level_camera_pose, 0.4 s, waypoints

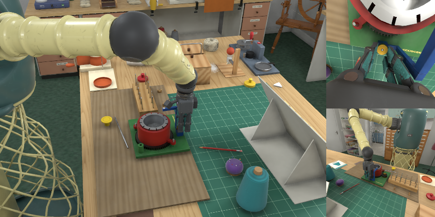R 87 847 1058, 0 100 0, -11 0 99, 24. Base. Camera 919, 0 58 81, 100 0 0
R522712514500600500489500599024 B500500500

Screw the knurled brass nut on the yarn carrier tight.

R521712513500600500528500596019
